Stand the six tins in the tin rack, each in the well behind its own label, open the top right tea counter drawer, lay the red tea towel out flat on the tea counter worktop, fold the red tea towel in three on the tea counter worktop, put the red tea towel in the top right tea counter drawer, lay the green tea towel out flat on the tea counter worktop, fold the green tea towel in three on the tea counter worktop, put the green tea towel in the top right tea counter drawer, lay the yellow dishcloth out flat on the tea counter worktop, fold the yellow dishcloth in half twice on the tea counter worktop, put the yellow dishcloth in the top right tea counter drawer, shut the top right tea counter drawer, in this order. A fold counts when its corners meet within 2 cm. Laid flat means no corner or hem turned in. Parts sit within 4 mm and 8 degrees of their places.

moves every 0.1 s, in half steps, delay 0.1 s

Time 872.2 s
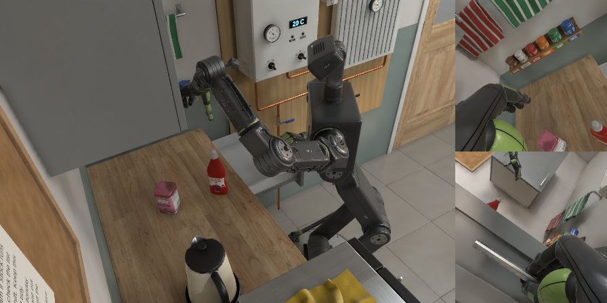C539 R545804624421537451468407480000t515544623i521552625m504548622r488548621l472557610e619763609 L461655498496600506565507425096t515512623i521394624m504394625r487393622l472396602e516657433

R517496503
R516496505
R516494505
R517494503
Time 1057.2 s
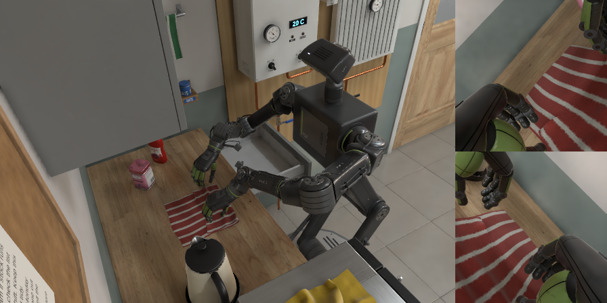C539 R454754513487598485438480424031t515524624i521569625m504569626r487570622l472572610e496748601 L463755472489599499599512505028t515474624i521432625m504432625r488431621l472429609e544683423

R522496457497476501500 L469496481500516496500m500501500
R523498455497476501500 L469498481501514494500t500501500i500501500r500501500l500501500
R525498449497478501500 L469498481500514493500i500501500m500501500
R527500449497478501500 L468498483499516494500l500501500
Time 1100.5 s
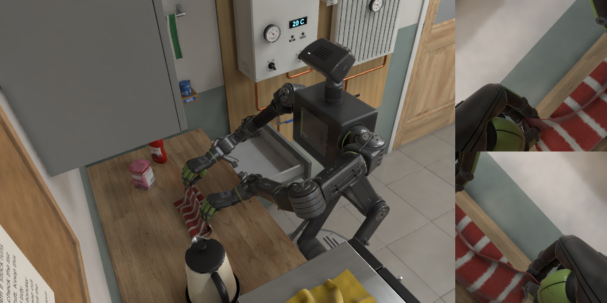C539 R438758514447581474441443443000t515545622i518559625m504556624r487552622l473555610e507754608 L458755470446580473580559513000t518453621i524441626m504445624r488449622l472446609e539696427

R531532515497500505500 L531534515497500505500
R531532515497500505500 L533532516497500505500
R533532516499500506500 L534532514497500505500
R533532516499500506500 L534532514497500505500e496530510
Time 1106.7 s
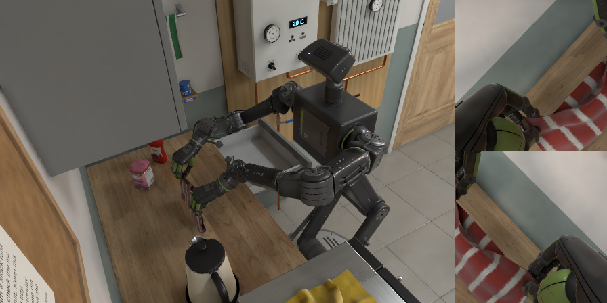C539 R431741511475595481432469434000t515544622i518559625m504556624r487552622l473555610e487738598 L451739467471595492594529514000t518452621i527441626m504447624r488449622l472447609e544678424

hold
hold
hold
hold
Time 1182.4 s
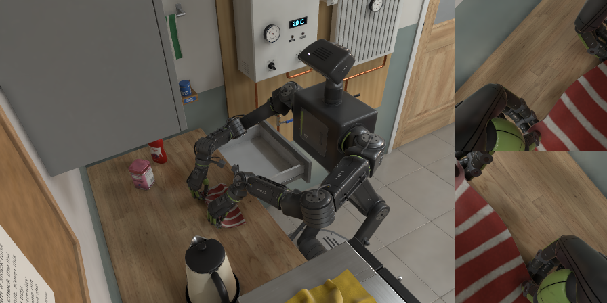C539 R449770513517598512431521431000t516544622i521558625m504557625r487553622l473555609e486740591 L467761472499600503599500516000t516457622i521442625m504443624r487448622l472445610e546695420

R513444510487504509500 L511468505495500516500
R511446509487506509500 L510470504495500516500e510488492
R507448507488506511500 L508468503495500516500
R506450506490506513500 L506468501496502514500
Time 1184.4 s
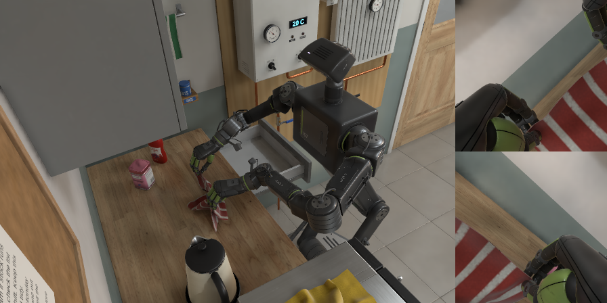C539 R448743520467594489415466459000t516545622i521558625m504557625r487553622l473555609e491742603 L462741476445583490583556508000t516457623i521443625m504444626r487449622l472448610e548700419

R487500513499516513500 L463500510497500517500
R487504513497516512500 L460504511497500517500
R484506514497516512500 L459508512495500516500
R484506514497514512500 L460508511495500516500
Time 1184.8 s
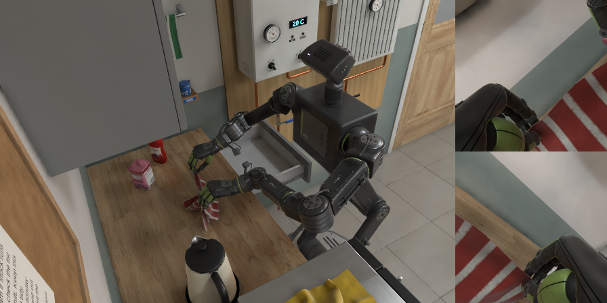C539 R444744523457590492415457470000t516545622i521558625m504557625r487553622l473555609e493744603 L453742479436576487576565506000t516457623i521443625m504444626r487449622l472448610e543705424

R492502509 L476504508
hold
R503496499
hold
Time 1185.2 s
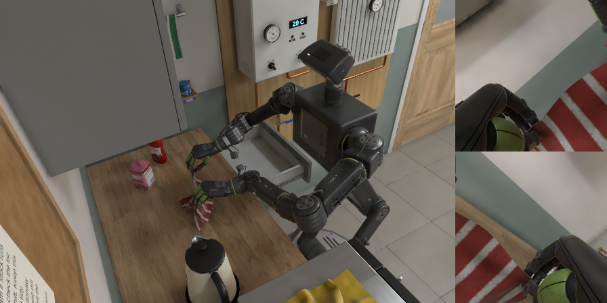C539 R442745525453588493415453474000t516545622i521558625m504557625r487553622l473555609e494745604 L448743480432572486572569505000t516457623i521443625m504444626r487449622l472448610e541707426

hold
hold
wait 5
B500500498
B500500497
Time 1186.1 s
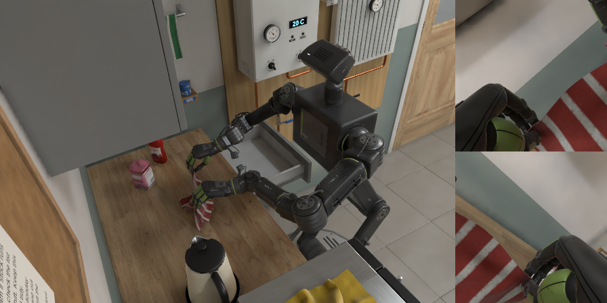C539 R442745525453588493415453474000t516545622i521558625m504557625r487553622l473555609e494745604 L448743480432572486572569505000t516457623i521443625m504444626r487449622l472448610e541707426

B500500496
B500500496
B500500495
B500500494
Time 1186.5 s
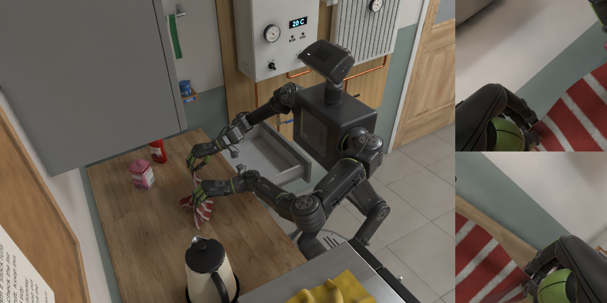C539 R442745527453588494415453475000t516545622i521558625m504557625r487553622l473555609e495745605 L448743482432572487572569504000t516457623i521443625m504444626r487449622l472448610e540707426

B500500493
B500500492
B500500491
B500500490
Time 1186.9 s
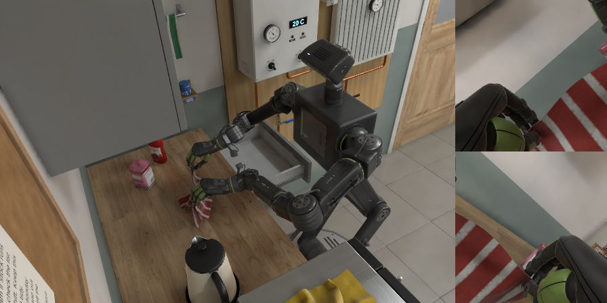C539 R442745530453588495415453477000t516545622i521558625m504557625r487553622l473555609e496745607 L446743485431572489572569502000t516457623i521443625m504444626r487449622l472448610e537707427

B500500489
B500500488
B500500488
B500500487
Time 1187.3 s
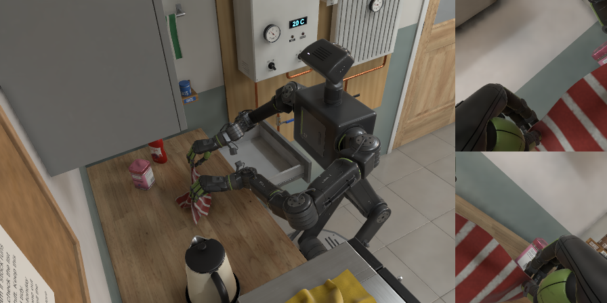C539 R441745535453588496414453480000t516545622i521558625m504557625r487553622l473555609e499745610 L445743489431572491572569500000t516457623i521443625m504444626r487449622l472448610e534707429

B500500486
B500500485
B500500484
B500500484
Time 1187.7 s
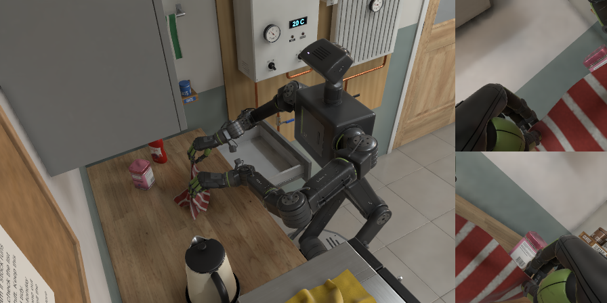C539 R442745541453588498413453484000t516545622i521558625m504557625r487553622l473555609e503745614 L443743495431572494572569497000t516457623i521443625m504444626r487449622l472448610e529707431

B500500483
B500500482
B500500481
B500500481
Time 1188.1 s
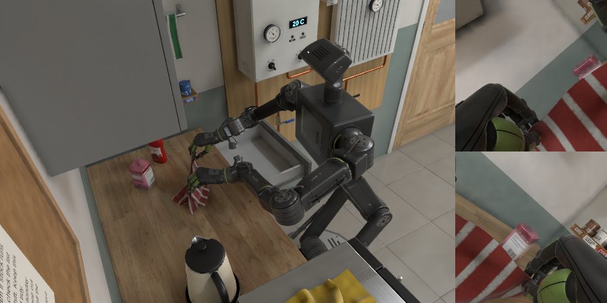C539 R442745548453588501412453488000t516545622i521558625m504557625r487553622l473555609e507745618 L441743503431572497572569493000t516457623i521443625m504444626r487449622l472448610e524707435

B500500481
B500500480
B500500479
B500500479
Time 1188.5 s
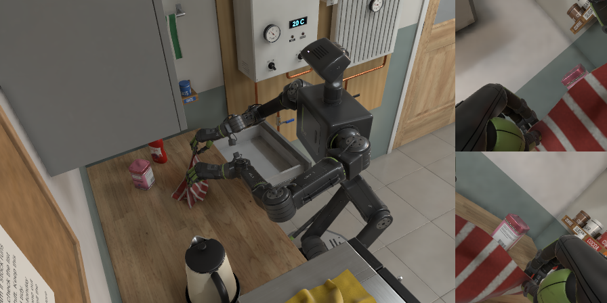C539 R443745557453588504412453493000t516545622i521558625m504557625r487553622l473555609e512745623 L440743511430572502571569489000t516457623i521443625m504444626r487449622l472448610e518707438

B500500478
B500500478
B500500477
B500500477
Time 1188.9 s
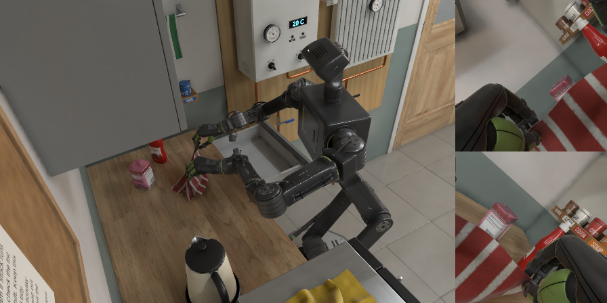C539 R445745566453588507412453499000t516545622i521558625m504557625r487553622l473555609e518745627 L439743521431572506570569484000t516457623i521443625m504444626r487449622l472448610e512707443

B500500476
B500500476
B500500476
B500500476
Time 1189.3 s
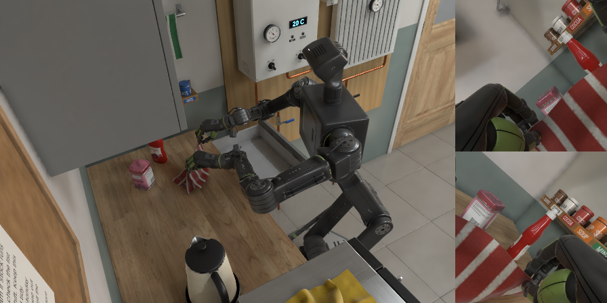C539 R448745576454588510412453506000t516545622i521558625m504557625r487553622l473555609e525745632 L438743531431572511569569479000t516457623i521443625m504444626r487449622l472448610e505707448

B500500475
B500500475
B500500475
B500500475
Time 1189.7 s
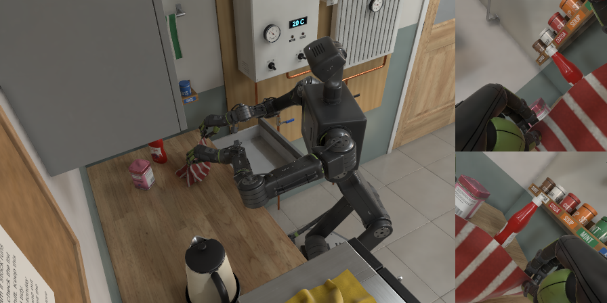C539 R451745586455588513412453512000t516545622i521558625m504557625r487553622l473555609e533745636 L438743542432572516567569474000t516457623i521443625m504444626r487449622l472448610e499707454

B500500474
B500500474
B500500475
B500500475
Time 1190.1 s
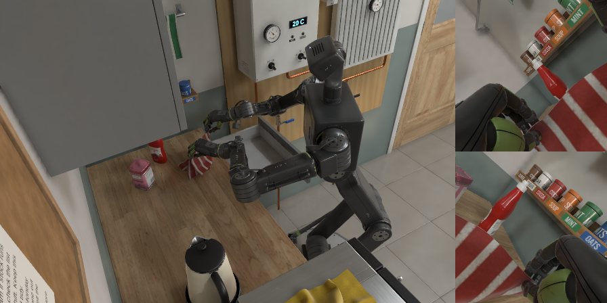C539 R456745596456588517414453519000t516545622i521558625m504557625r487553622l473555609e541745639 L439743553434572521565569469000t516457623i521443625m504444626r487449622l472448610e493707461

B500500474
B500500474
B500500475
B500500475
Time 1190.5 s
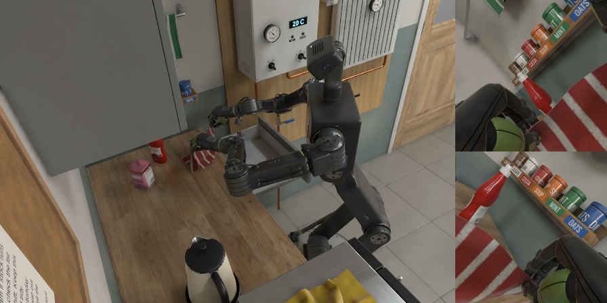C539 R461745605457588520415453526000t516545622i521558625m504557625r487553622l473555609e549745642 L441743564436572526563569464000t516457623i521443625m504444626r487449622l472448610e488707468

B500500475
B500500475
B500500476
B500500476
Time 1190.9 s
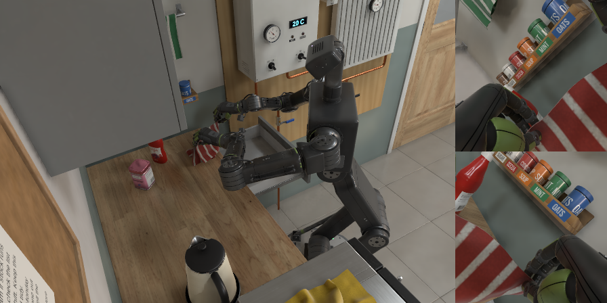C539 R467745614459588523417453532000t516545622i521558625m504557625r487553622l473555609e558745645 L444743575438572531560569459000t516457623i521443625m504444626r487449622l472448610e483707476

B500500476
B500500476
B500500476
B500500477
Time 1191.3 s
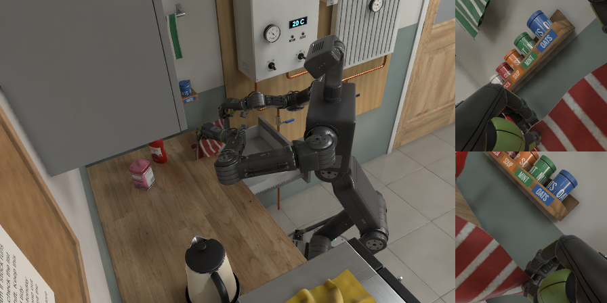C539 R473745623461588526420453538000t515545622i521558625m504557625r487553622l473555609e566745646 L447743585440572536557569455000t516457623i521443625m504444626r487449622l472448610e479707483

B500500478
B500500478
B500500478
B500500479
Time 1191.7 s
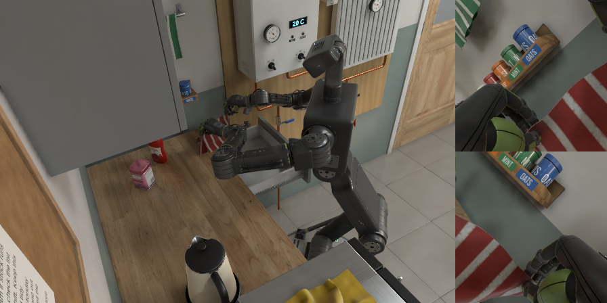C539 R479745630463588529423453543000t515545622i521558625m504557625r487553622l473555609e573745647 L451743594443572540553569451000t516457623i521443625m504444626r487449622l472448610e476707490

B500500480
B500500480
B500500480
B500500481
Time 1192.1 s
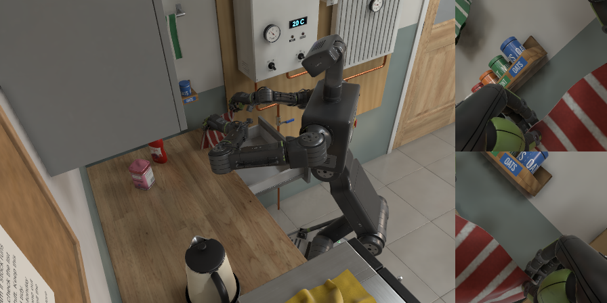C539 R485745636465588531426453548000t515545622i521558625m504557625r487553622l473555609e580745648 L455743602445572543550569448000t516457623i521443625m504444626r487449622l472448610e474707497

B500500482
B500500483
B500500483
B500500484
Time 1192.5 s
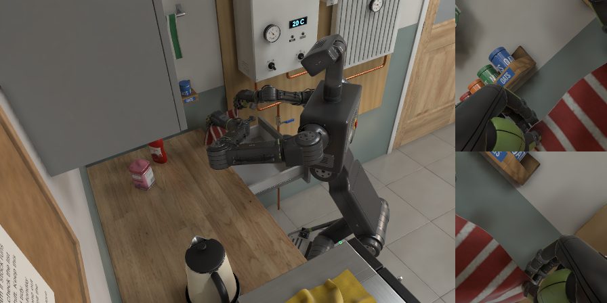C539 R491745641466588533428453552000t515545622i521558625m504557625r487553622l473555609e586745648 L459743609448572546547569446000t516457623i521443625m504444626r487449622l472448610e472707503

B500500485
B500500486
B500500486
B500500487
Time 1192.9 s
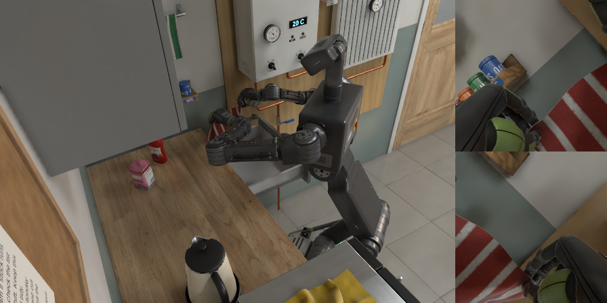C539 R496745645468588534431453555000t515545622i521558625m504557625r487553622l473555609e591745647 L463743614450572548545569444000t517457623i521443625m504444626r487449622l472448610e471707508

B500500488
B500500489
B500500489
B500500490
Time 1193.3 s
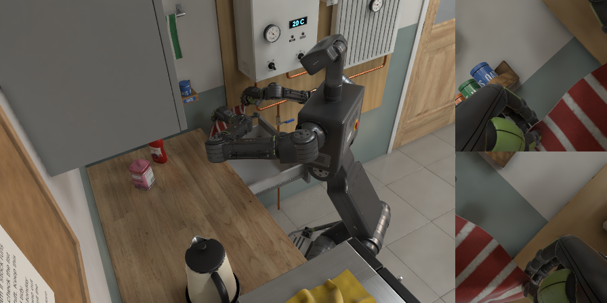C539 R500745648469588535433453557000t515545622i521558625m504557625r487553622l473555609e595745647 L466743619452572550543569442000t517457623i521443625m504444626r487449622l472448610e470707511

B500500491
B500500493
B500500494
B500500494
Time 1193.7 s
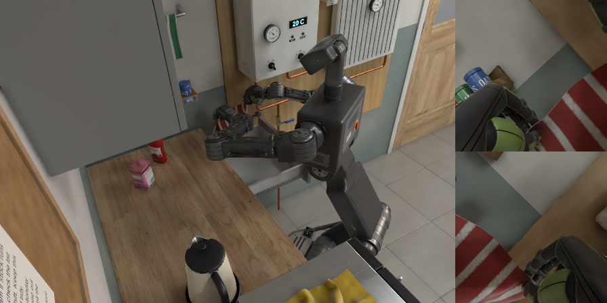C539 R503745650470588536434453559000t515545622i521558625m504557625r487553622l473555609e598745647 L468743622453572551541569441000t517457623i521443625m504444626r487449622l472448610e470707514

B500500495
B500500496
B500500497
B500500497
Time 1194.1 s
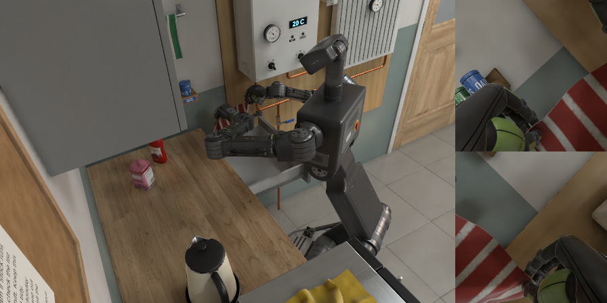C539 R505745652470588537435453560000t515545622i521558625m504557625r487553622l473555609e599745647 L469743623454572552541569440000t517457623i521443625m504444626r487449622l472448610e469707516

hold
hold
hold
hold
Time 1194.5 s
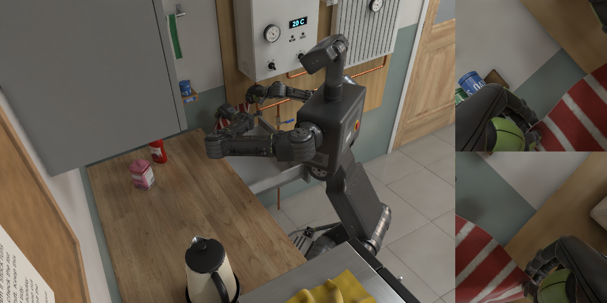C539 R505745652471588537435453560000t515545622i521558625m504557625r487553622l473555609e600745646 L469743624454572552540569440000t517457623i521443625m504444626r487449622l472448610e469707516

hold
hold
hold
hold
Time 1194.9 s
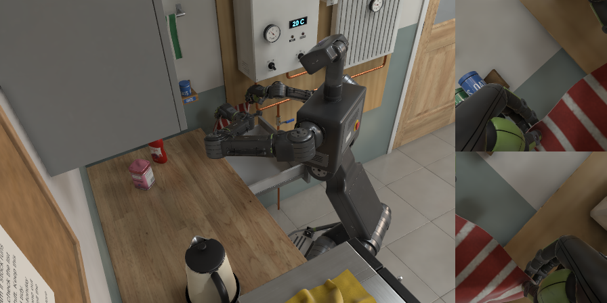C539 R505745652471588537435453560000t515545622i521558625m504557625r487553622l473555609e600745647 L469743624454572552540569440000t517457623i521443625m504444626r487449622l472448610e469707516

hold
hold
hold
hold
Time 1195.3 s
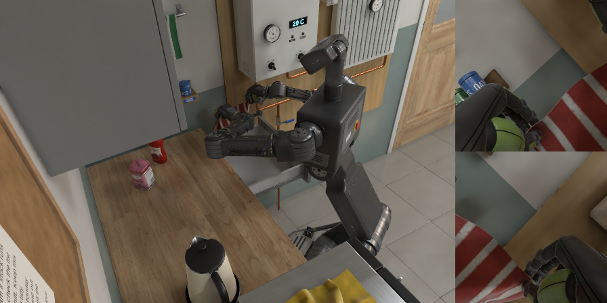C539 R505745652471588537435453560000t515545622i521558625m504557625r487553622l473555609e600745647 L469743624454572552540569440000t517457623i521443625m504444626r487449622l472448610e469707516

hold
R505508496498506499500 L503510499
R510520495499512497500 L503520502500502500500
R512526496499514497500 L503526502
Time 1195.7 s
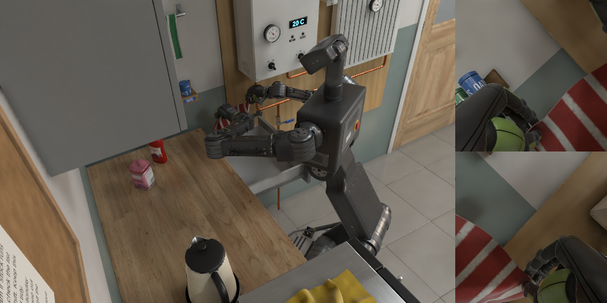C539 R506746652472589537437454562000t515545622i521558625m504557625r487553622l473555609e599746645 L470745624454572552540569440000t517457623i521443625m504444626r487449622l472448610e470709516

R512526496498514496500 L503526502499502502500
R512526496498514496500 L503526502501504503500
R512524496498514496500 L503526502
R512524496498514496500 L503526502500502500500e505510508
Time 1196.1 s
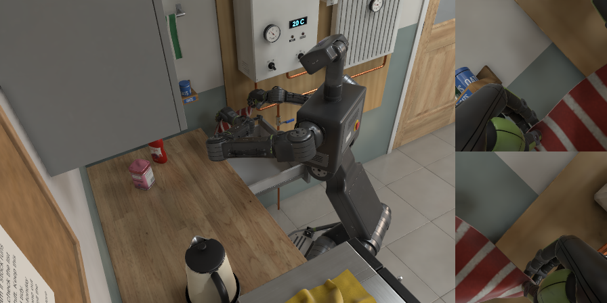C539 R508752651478590538442456569000t515545622i521558625m504557625r487553622l473555609e598750643 L470751625454571553538570439000t517457623i521443625m504444626r487449622l472448610e471713517

R512526496498514496500 L503524502
R512526496499514497500 L503524502499502502500
R512524496500514496500 L503526502
R512524496499514494500 L502524504501502503500
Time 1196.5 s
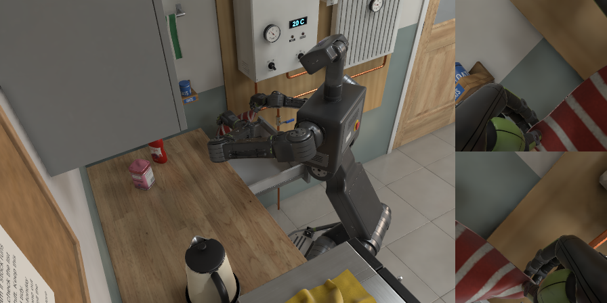C539 R511758651484591539449459575000t516545622i521558625m504557625r487553622l473555609e597753640 L471757626455572553537569438000t517457623i521443625m504444626r487449622l472448610e472716518

R512522496498514496500 L502522501
R508512498 L500514500500502500500
R504504498 Li499512496
hold
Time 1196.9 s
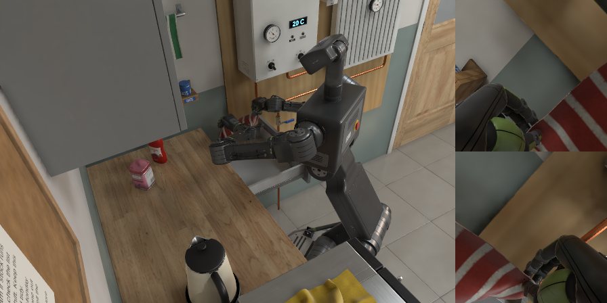C539 R513762650489591539454461579000t516545622i521558625m504557625r487553622l473555609e597754638 L471761627455571554536569437000t517457623i521443626m504444626r487449622l472448610e473718519

Lm500506497
Lt500484493r500501500
hold
hold
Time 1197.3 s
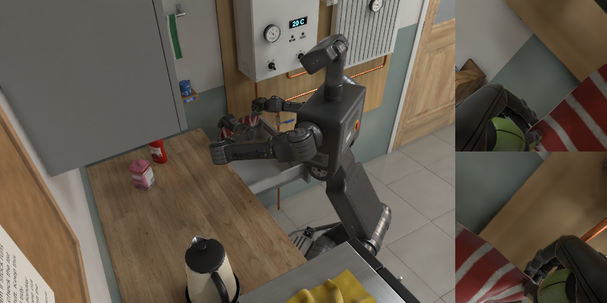C539 R513763650489591539454461579000t516545622i521558625m504557625r487553622l473555609e597754638 L471761627455571554536569437000t517457623i521443626m503445625r487450622l472448610e473718519

hold
hold
hold
hold
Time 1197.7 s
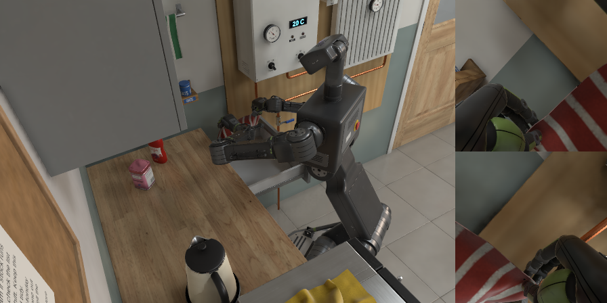C539 R513763650489591539454461579000t516545622i521558625m504557625r487553622l473555609e597754638 L471761627455572554536569437000t517457623i521443626m503445625r487450622l472448610e473718519

hold
hold
hold
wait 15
R500500500495500497500 L496500495495500497500
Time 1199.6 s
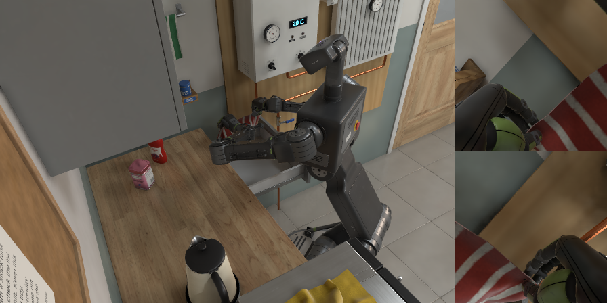C539 R513763650489591539454461579000t516545622i521558625m504557625r487553622l473555609e597754638 L471761627455572554536569437000t517457623i521443626m503445625r487450622l472448610e473718519

R500504500487500494500 L494504494488500493500
R498506499485500493500 L494506494486500492500
R498506499485498493500e492494505 L494504494486500492500e496476507
R499508497485498493500 L494506494486500492500
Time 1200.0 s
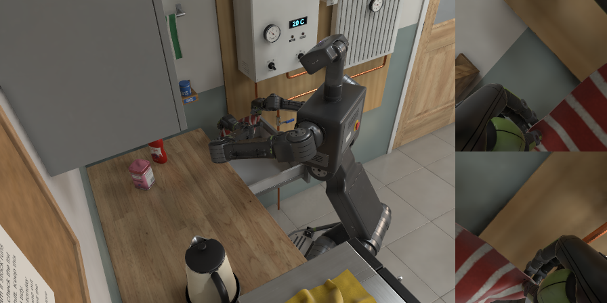C539 R512765650494595530452471583000t516545622i521558625m504557625r487553622l473555609e595754638 L471763627460579547539561431000t517457623i521443626m503445625r487450622l472448610e472715519

R501508498485498493500 L494506494486500492500
R501506498485498493500 L494506494485500490500
R500506500485500493500 L494504494485500490500
R500506500485500493500 L494506494484500492500
